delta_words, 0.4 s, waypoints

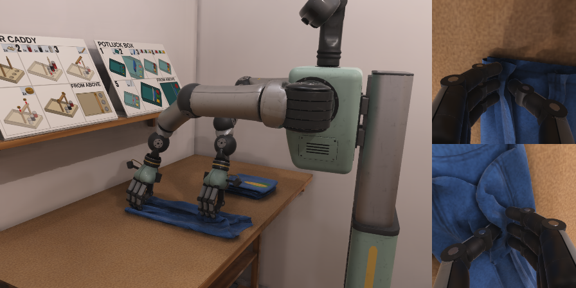R 2 519 1233, -18 93 -33, -59 -37 -72, 7, tips 0 -14 145, 23 11 147, 0 11 147, -23 11 147. L -258 533 1330, -29 95 -11, 47 24 85, 9, tips 0 14 145, 23 -12 147, 0 -12 147, -23 -12 147. Base. Camera 1363, 1 22 97, 100 -4 0

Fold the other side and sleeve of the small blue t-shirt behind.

R right 2 up 2 away 4 tipaway 0 open 9t500495500i500507500m500506500r500507500 L right 2 up 2 away 4 tipleft 1 open 8t500505500i500494500m500495500r500494500 B501499500
